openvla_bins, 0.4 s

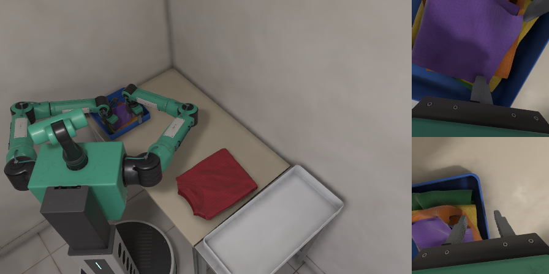R -400 -111 1971, 0 62 79, 64 60 -47, 56. L -532 -60 1968, 8 54 84, 79 48 -39, 0. Base. Camera 1543, 0 -61 -79

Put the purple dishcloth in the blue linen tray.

129 129 128 128 128 128 130 128 123 122 130 127 129 0 128 128 128
